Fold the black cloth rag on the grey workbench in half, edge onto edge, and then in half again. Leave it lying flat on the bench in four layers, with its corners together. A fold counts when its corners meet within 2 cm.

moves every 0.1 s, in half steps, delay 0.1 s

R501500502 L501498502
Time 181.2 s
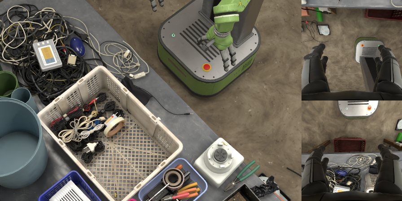C566 R497892546501600500565499424126t518426647i518574647m482574647r482426647e531848612 L562892479499600499435501576126t518574647i518426647m482426647r482574647e600844545

R500500503
R494500502501498504500
R485500504502494509500
R475500504503492513500
R462502504505488519500
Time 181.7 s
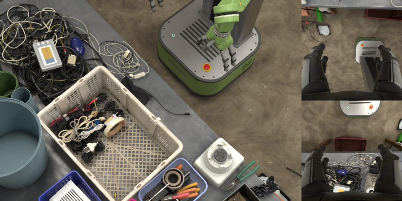C566 R495892546498600501566502425126t518426647i518574647m482574647r482426647e531848611 L562892479500600499435501576126t518574647i518426647m482426647r482574647e600844545

R451500505505484526500
R441498505507480532500
R432492504511476537500e502494499 Le500502500
R423484502515472542500e500492497
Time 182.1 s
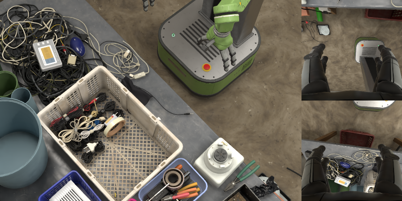C566 R485892547481598504573516433126t518426647i518574647m482574647r482426647e531848611 L562892479500600499435501576126t518574647i518426647m482426647r482574647e600844545

R418474498517466548500e502494499
R414464493520462552500e502498499 Le500502500
R413452486524458557500
R414438478529454561500
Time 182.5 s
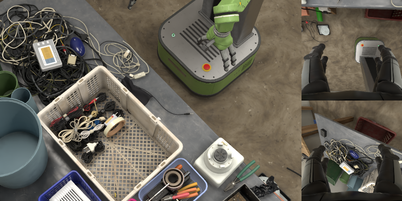C566 R467887546450587507576547455126t518426647i518574647m482574647r482426647e531847610 L562892479500600499435501576126t518574647i518426647m482426647r482574647e600844545

R420424466532450564500
R432414451537448567500 L501500502
R447404438542444571500
R467398422548442572500
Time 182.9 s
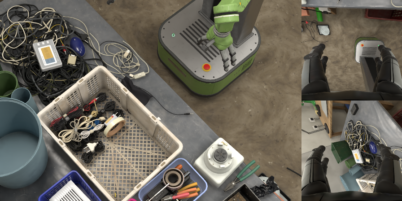C566 R449872539417556501556583494126t518426647i518574647m482574647r482426647e531848609 L562892479500600499435501576126t518574647i518426647m482426647r482574647e600844545

R490394406552440574500
R517396391556438578500
R541402380560436580500
R565406369559436583500
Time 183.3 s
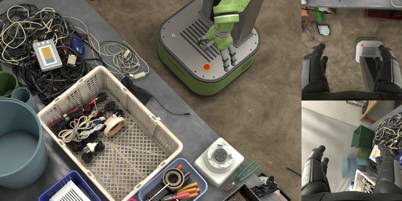C566 R445850520404513476503591541126t518426647i518574647m482574647r482426647e531849608 L562892479500600499435501576126t518574647i518426647m482426647r482574647e600844545

R587408364559440586500
R605416368558442591500
R620426374558446594500
R627446384558450597500
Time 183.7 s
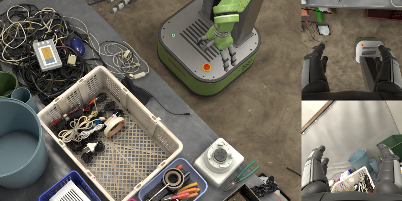C566 R462830491425480437436548561126t518426647i518574647m482574647r482426647e530848604 L562892479500600499435501576126t518574647i518426647m482426647r482574647e600844545

R630470394557454600500
R627498409557456600500
R618526424559460599500e494488472 Le500502500
R603544440559464599500e492494471
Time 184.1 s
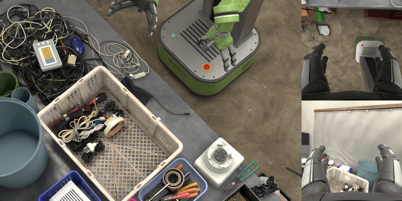C566 R489824467467475409413470540126t518426647i518574647m482574647r482426647e529846599 L562892479500600499435501576126t518574647i518426647m482426647r482574647e600844545

R584564455560468597500e494498469
R562576469560472593500e494500469 Le501496502
R539584485560474590500e494496469
R516584498559476586500e494492469
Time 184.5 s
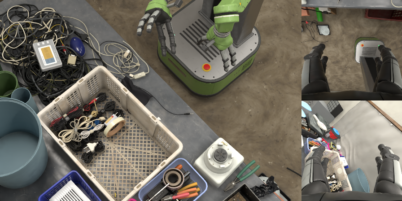C566 R507837456496505400451413498126t518426647i518574647m482574647r482426647e528845593 L562892479499600499435501576126t518574647i518426647m482426647r482574647e600845545

R496580511558478581500e495492471
R478572520556482575500e496492472
R464564528554486570500e496494472 Le499500498
R454552536553488565500
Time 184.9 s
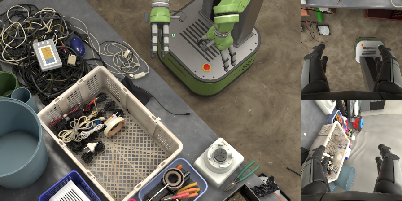C566 R507855458497543410509410457126t518426647i518574647m482574647r482426647e527844587 L562892479499600499435501576126t518574647i518426647m482426647r482574647e600845545

R449540542552490561500
R444528546549494553500
R446518547545496548500
R447508546543498543500
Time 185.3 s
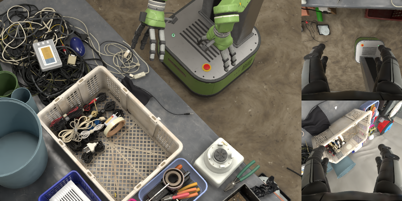C566 R496865466478567429547444432126t518426647i518574647m482574647r482426647e526842583 L562892479500600499435501576126t518574647i518426647m482426647r482574647e600844545

R450500544538498536500
R456498542533500530500
R463494537528500526500
R470490530524502522500
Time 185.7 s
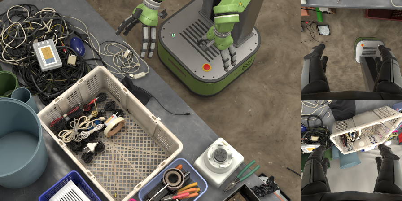C566 R485866476460576449559478422126t518426647i518574647m482574647r482426647e526839580 L562892479499600499435501576126t518574647i518426647m482426647r482574647e600844545

R477490526518502517500
R485492519514502512500
R491496515509500508500
hold
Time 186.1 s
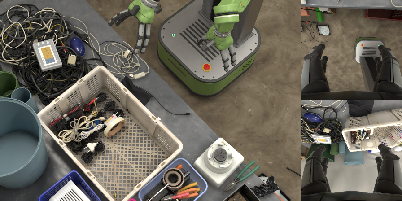C566 R479865481450577460560497420126t518426647i518574647m482574647r482426647e526837578 L562892479499600499435501576126t518574647i518426647m482426647r482574647e600844545

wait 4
R501498504
hold
hold
hold
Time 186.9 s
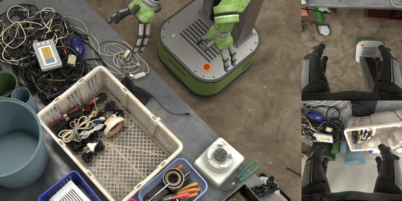C566 R479865482449577461560500420126t518426647i518574647m482574647r482426647e526837579 L562892479499600499435501576126t518574647i518426647m482426647r482574647e600844545

hold
L498498501500504500500
L495498496498512501500
L491496492498520501500
L486494488498530501500
L482492483498538501500
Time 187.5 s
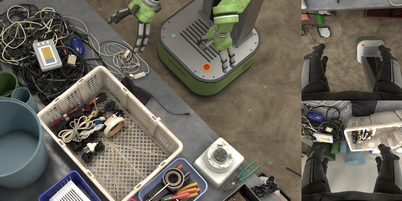C566 R479865482449577461560500420126t518426647i518574647m482574647r482426647e526837579 L561892478499600498441501581126t518574647i518426647m482426647r482574647e599845544

L477492480496548501500
L472490476496556501500
L466488473494564502500
L464484470494570502500e477498464
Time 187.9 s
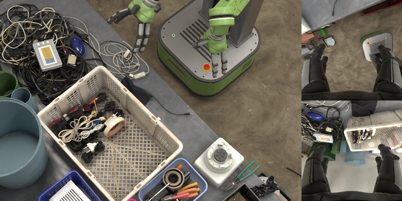C566 R479865482449577461560500420126t518426647i518574647m482574647r482426647e526837579 L556890473498600497470502595126t518574647i518426647m482426647r482574647e597846539

L463482468494578502500e476496463
L459478466493582501500e473494462
L455476464493586501500e471494459
L452472464490590500500e471490459
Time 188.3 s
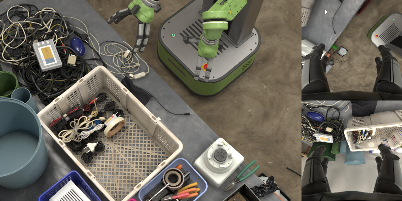C566 R479865482449577461560500420126t518426647i518574647m482574647r482426647e526838579 L548887467495600495524506597126t518574647i518426647m482426647r482574647e592845532

L450472465490592500500
L449468466489594499500
L449464466489592499500
L450464468488592497500
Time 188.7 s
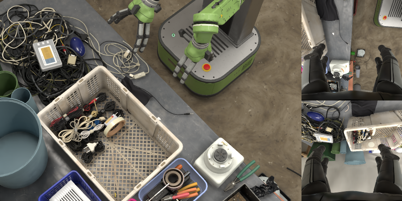C566 R479865482449577461560500420126t518426647i518574647m482574647r482426647e526838579 L537882459491599493578511561126t518574647i518426647m482426647r482574647e585843523

L450462471486590498500e466484463
L452460474488586497500e467480467
L453460476486582495500e468478469
L456462479486578495500e471480472
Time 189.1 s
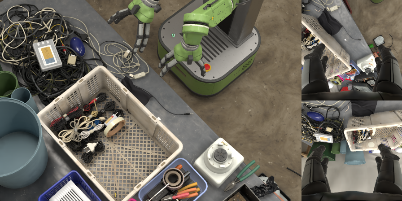C566 R479864482449577461560500420126t518426647i518574647m482574647r482426647e526837579 L527874452489599492599511501126t518574647i518426647m482426647r482574647e578840515

L459464483488572497500e473480475
L463466485488564497500
L470468488490556497500
L474472490490548497500
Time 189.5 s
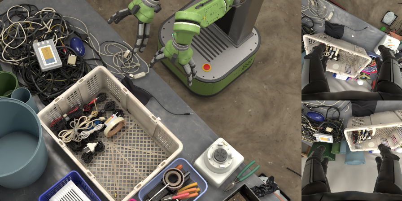C566 R479865482449577461560500420126t518426647i518574647m482574647r482426647e526838579 L519867448487599489587506451126t518574647i518426647m482426647r482574647e572836510

L478476494492540499500
L482482496493530498500
L489484499496520498500
L496492501497510500500
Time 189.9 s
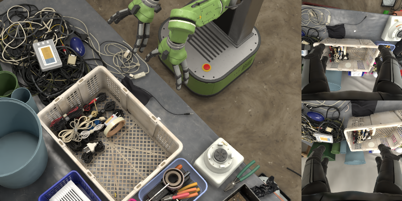C566 R479865482449577461560500420126t518426647i518574647m482574647r482426647e526838579 L514863446485598488568502427126t518574647i518426647m482426647r482574647e569834507

L498496501
hold
hold
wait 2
L501496504
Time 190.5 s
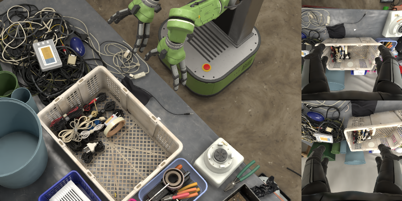C566 R479865482449577461560500420126t518426647i518574647m482574647r482426647e526838579 L513862445485598488565501424126t518574647i518426647m482426647r482574647e568834506

L502496506
hold
hold
hold
R500500503
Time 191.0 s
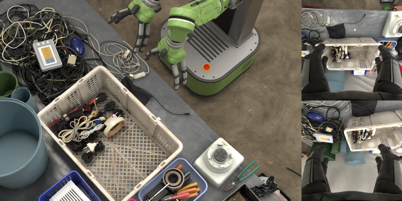C566 R479865482449577461560500420126t518426647i518574647m482574647r482426647e526838579 L513862446485598488565501424126t518574647i518426647m482426647r482574647e568834507

R500506503e498506497 L500504503e500500500
R500516503e498516497 L500514503e500510500
R502526503e499526498 L501526504e499524498
R501536502e499532498 L501536504e499536498
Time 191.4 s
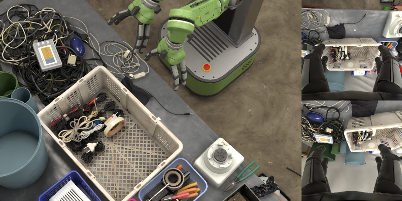C566 R479867482449577461560500420126t518426647i518574647m482574647r482426647e526839579 L513864446485598488565501424126t518574647i518426647m482426647r482574647e568834507

R500544503e499538498 L500544503e500540500
R500542503e499538498 L501542502e499540498
R501538504e499538498 L501538502e499538498
R502536503e499536498 L501534502e499536498
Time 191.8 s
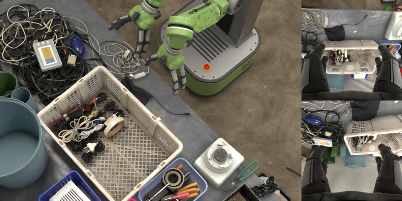C566 R479876482449577461560500420126t518426647i518574647m482574647r482426647e526847579 L513873446485598488565501424126t518574647i518426647m482426647r482574647e569842507

R501536504e499536498 L501536504e499536498
R500534503e498536497 L501534504e499536498
R500534503e498536497 L500534503e498536497
R500536503e498536497 L500536503e498536497
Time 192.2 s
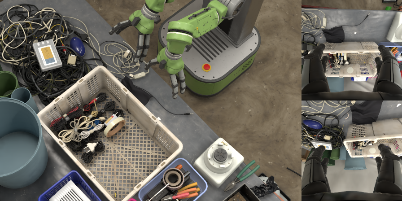C566 R479884482449577461560500420126t518426647i518574647m482574647r482426647e526854579 L513880446485598488565501424126t518574647i518426647m482426647r482574647e569850507

R500534503e499536496 L500532503e498534497
R500534503e499536496 L501534502e499536498
R501534502e499536496 L501534502e499536498
R501536502e499536498 L501536502e499538498
